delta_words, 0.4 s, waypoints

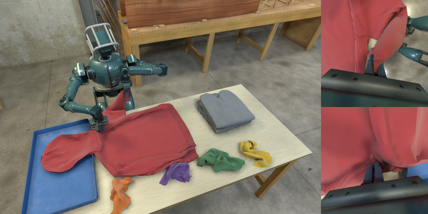R -417 1090 878, -3 100 8, -95 0 -32, 4. L -255 972 1121, 0 99 -14, -32 13 94, 5. Base. Camera 1938, 0 70 71, 100 0 0

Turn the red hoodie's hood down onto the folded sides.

R right 0 tipaway 0 close 4 L right 46 up 129 near 77 tipnear 14 tipright 4 close 5 B500500500
